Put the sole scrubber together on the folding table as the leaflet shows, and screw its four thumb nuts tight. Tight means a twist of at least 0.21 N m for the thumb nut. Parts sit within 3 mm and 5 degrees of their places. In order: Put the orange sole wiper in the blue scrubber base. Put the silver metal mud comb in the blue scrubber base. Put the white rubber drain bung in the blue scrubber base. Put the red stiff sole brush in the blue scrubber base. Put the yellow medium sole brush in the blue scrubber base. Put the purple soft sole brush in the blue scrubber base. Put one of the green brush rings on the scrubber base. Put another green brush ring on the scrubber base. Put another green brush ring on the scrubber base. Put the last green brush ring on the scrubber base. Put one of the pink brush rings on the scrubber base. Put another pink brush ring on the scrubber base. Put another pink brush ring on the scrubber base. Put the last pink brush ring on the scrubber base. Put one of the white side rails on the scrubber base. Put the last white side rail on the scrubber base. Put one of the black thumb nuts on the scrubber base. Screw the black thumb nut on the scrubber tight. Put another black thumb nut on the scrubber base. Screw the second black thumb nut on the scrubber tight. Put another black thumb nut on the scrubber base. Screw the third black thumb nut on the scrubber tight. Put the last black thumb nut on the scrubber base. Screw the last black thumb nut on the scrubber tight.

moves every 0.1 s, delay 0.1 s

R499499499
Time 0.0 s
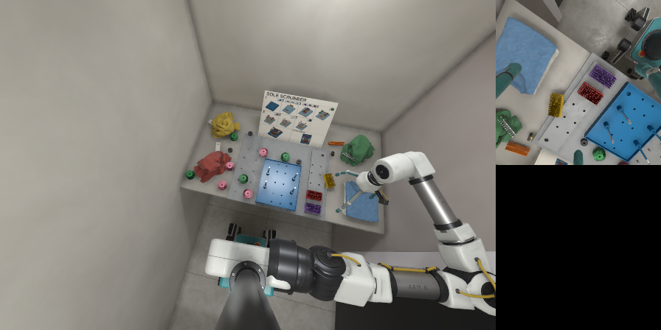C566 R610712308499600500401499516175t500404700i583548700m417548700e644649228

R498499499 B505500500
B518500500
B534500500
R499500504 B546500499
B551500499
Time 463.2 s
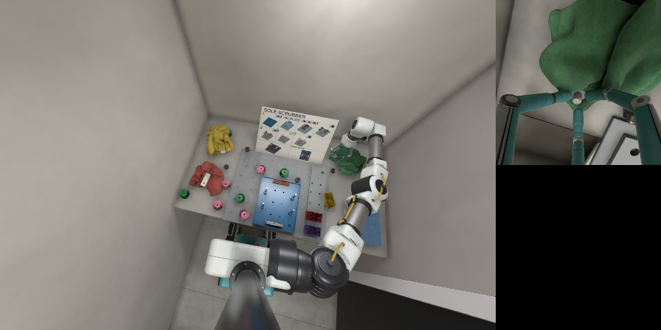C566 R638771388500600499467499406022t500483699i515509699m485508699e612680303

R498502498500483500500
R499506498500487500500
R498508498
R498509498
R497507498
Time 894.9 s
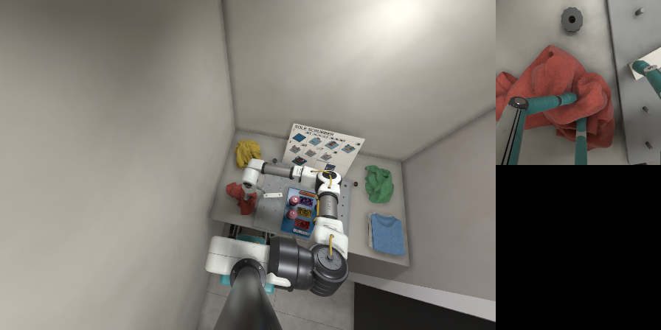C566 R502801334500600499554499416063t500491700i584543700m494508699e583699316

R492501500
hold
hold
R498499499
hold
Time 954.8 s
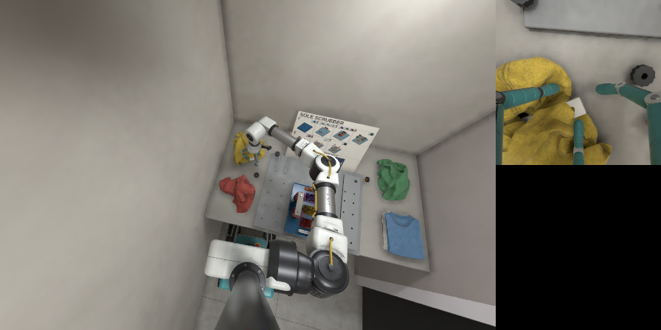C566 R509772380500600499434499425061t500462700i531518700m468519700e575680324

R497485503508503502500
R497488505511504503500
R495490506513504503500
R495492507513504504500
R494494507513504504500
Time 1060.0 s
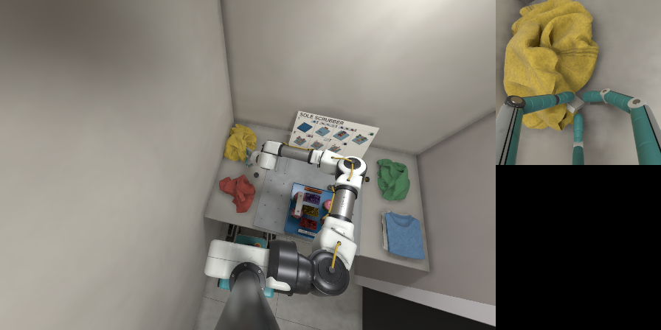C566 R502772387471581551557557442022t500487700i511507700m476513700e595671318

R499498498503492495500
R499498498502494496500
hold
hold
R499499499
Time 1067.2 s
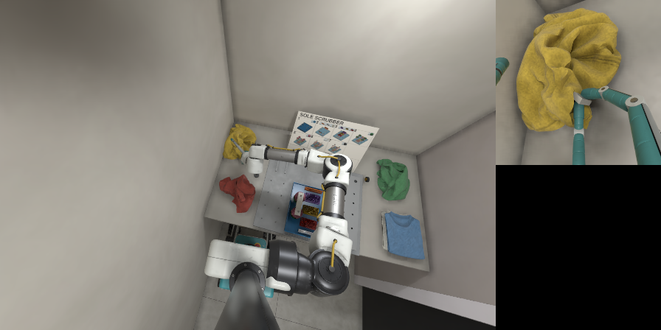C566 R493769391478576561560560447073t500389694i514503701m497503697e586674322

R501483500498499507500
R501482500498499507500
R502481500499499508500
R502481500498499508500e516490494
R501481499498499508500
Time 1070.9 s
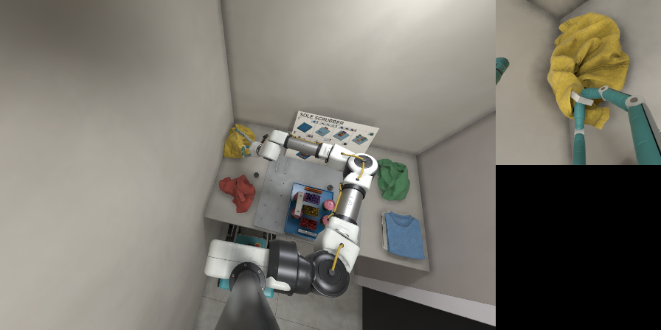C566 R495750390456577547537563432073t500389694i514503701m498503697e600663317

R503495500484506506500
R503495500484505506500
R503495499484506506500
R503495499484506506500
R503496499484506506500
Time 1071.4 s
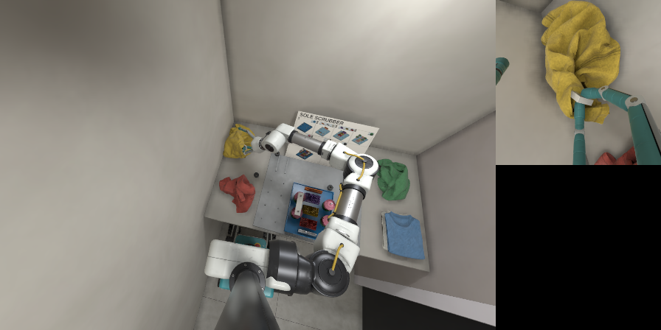C566 R496750389453582534527550418073t500389694i514503701m498503697e600664317

R503496499485506506500
R503496499485507506500
R504495499485508506500
R503495499485508506500
R503496498485508505500
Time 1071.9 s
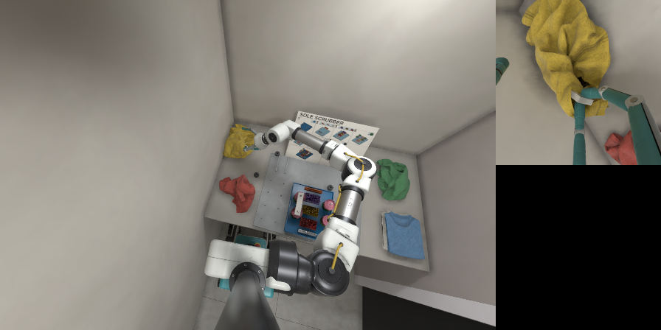C566 R498749388449584520514531406073t500389694i514503701m498503697e600668316

R503496498485508505500
R503495498485508505500
R503496499485509505500
R503496499485509505500
R503497499485509505500
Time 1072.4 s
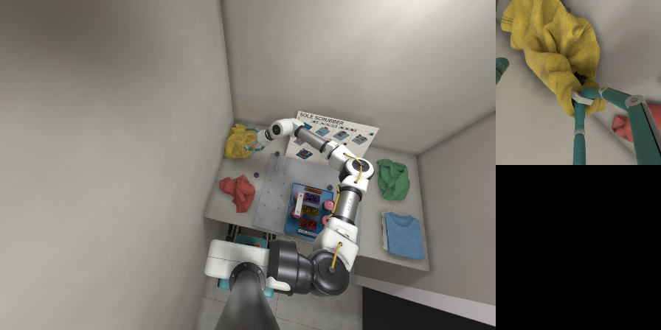C566 R499747387444583509501511401073t500389694i514503701m498503697e599671316

R504497499486509505500
R504497499486509504500
R504496498486510504500
R503496498486510504500
R503496498486511504500
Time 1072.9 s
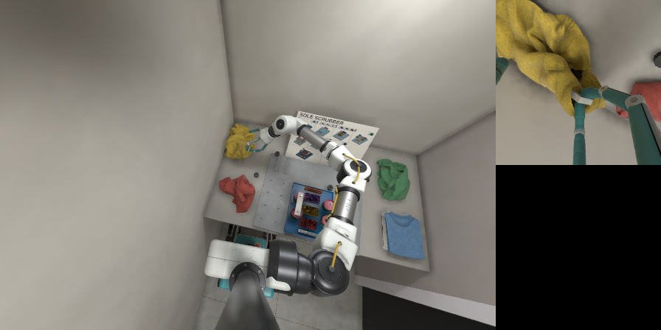C566 R500746385440580500487490401073t500389694i514503701m498503697e598673316

R503496498486511504500
R504496498486511504500
R503496498487510504500
R503496498488510503500
R503496498489509503500
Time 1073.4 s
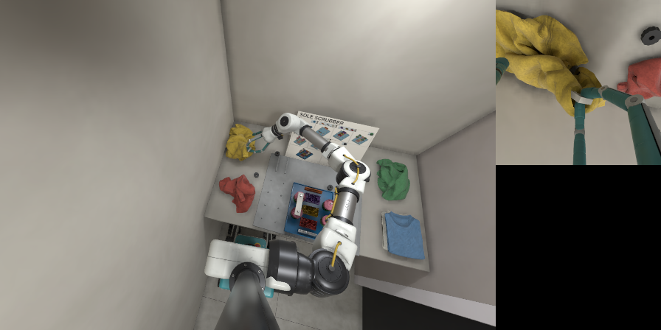C566 R502745384435576494474471408073t500389694i514502701m498503697e598675315

R502497497490507503500
R502498497492506502500
R501498498493505502500
R501498498495504501500
hold
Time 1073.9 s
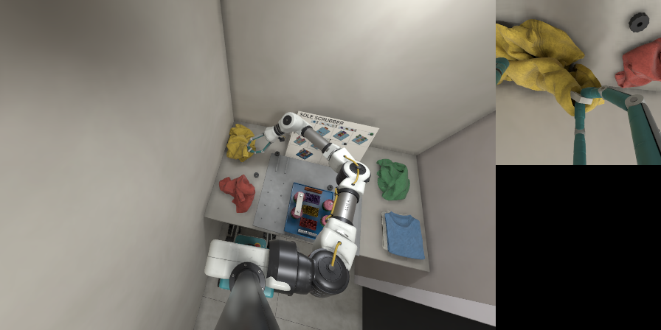C566 R502744383432573491467459415073t500389694i514502701m498504697e599676315

hold
hold
hold
hold
hold
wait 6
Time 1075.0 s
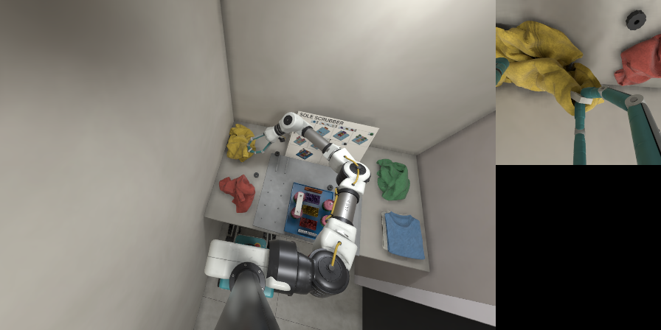C566 R503744383432572491467458415074t500389694i514502701m498504697e599676315

hold
hold
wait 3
R498498501502500502500
R498496502504500504500
R498495503506500507500
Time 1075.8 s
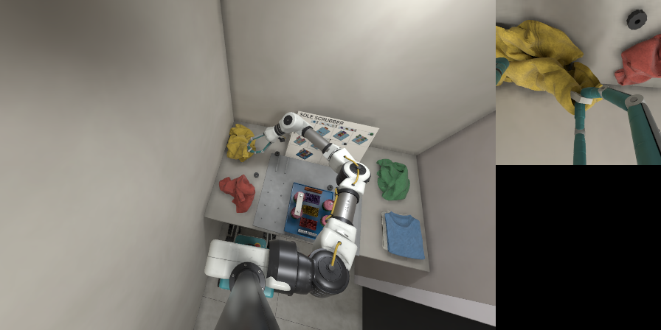C566 R502744383431572492467459415074t500389694i514502701m498504697e599676315

R498493503508500509500
R497492504509500511500
R496490505510500513500
R495489505511500514500
R496489505511501514500
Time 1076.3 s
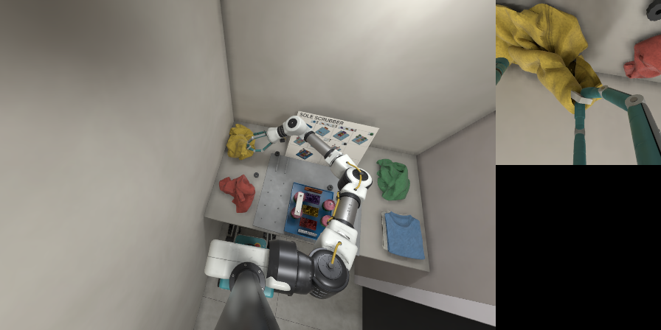C566 R500740386421561500474466410073t500389694i514502701m498503697e603683310

R496490505512501514500
R496490506512501514500
R495490506512500514500
R496491506511500514500
R496491506511500514500
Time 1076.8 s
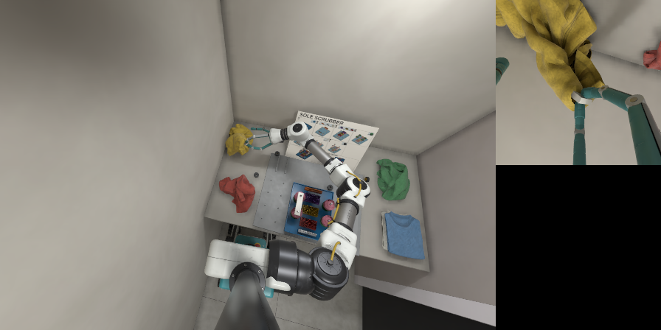C566 R498735390411544509479476405073t500389694i515502701m498503697e604693304

R496491506511500514500
R496490506512501514500
R496491506512501513500
R496491506511501513500
R496492505510500512500
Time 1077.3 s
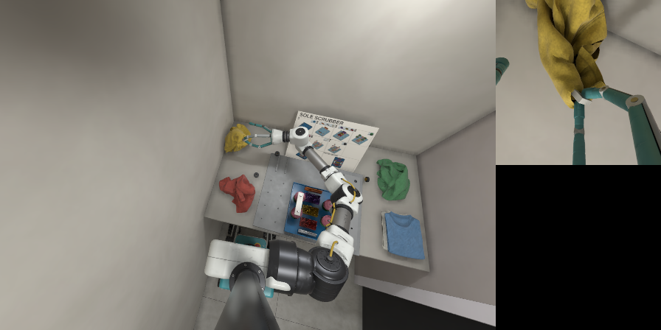C566 R496731394404525515482487402073t500389694i515504701m498502697e600703300

R496493504508500510500
R497494503507500508500
R497494502506501507500
R497496501504500505500
hold
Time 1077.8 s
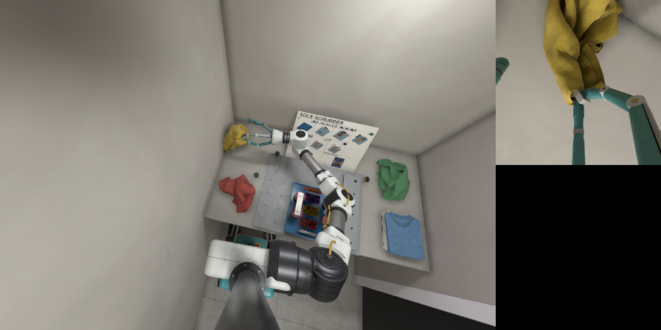C566 R495728395402513516483494402073t500389694i514505701m498501697e596708298

hold
hold
hold
hold
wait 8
R499498499499500498500
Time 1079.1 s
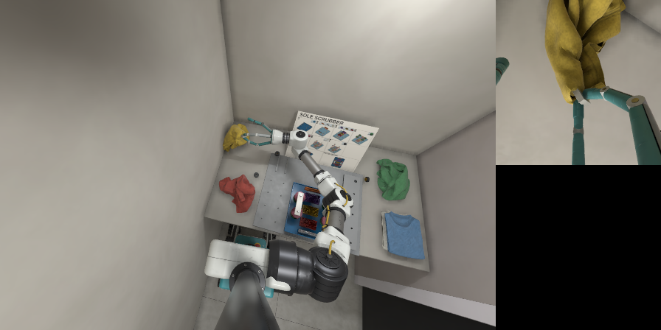C566 R495728396402511516483495402073t500389694i514505701m498501697e595709298

R500497498497500495500
R500495498494500492500
R500494497491500489500
R499493497489500486500
R499492496487500484500
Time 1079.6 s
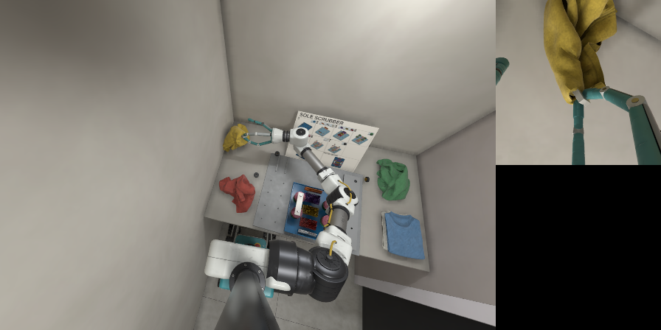C566 R495727395404523515482488402073t500389694i514505701m498501697e599703300

R499492496487500483500e514458518
R499492496486500483500
R499493497486500483500
R499493497486500483500
R499493497487499483500
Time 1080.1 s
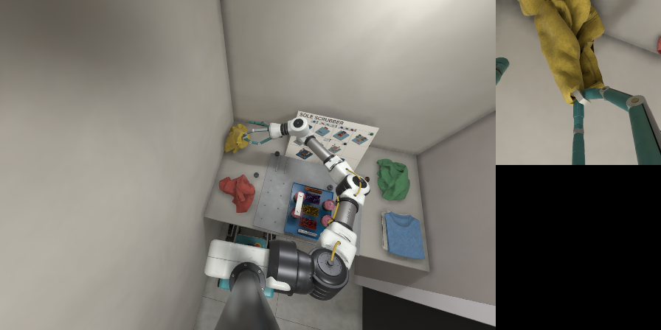C566 R496726393412546508478474406073t500389694i515505701m498501697e603686308

R499493496488498482500
R499493497489497482500
R498493498491495481500
R498493498495492481500
R497494498498489482500
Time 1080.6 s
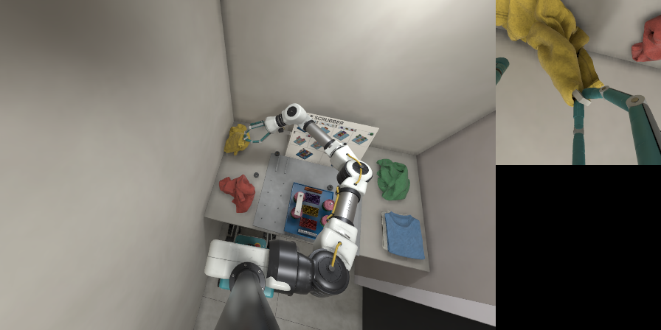C566 R497725391426567496475467409073t500389694i515504701m498502697e597671317

R498494498501487483500
R498495498503485484500
R497495498505484486500
R497495498506483487500
R497496498507483487500
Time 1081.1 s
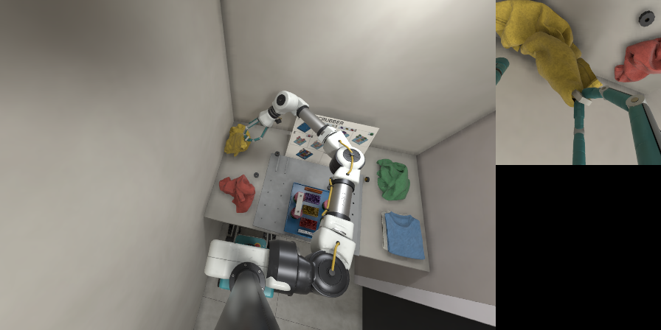C566 R498725390443581485488474404073t500389694i515504701m499502697e586661324

R497496498507483487500
R497496497506483487500
R496495497506483487500
R496496497506483487500
R497496497507484487500
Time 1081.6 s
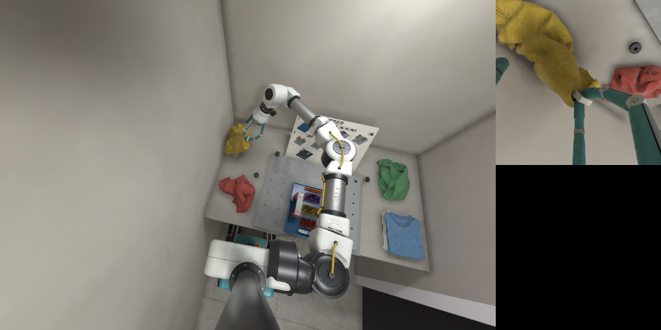C566 R499724389462591482507483402073t500389694i515504701m499502697e576653328

R497496496507484488500
R497496497507484488500
R497497496507483488500
R496497496506483487500
R496497496506483487500
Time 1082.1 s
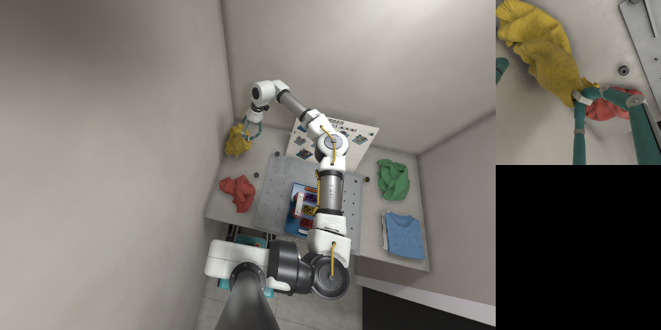C566 R500724389482597484528489404073t500389694i515503701m499503697e568646330

R496496496506483487500
R496497496507483488500
R497497495507483488500
R497498495507483488500
R498498495506484488500
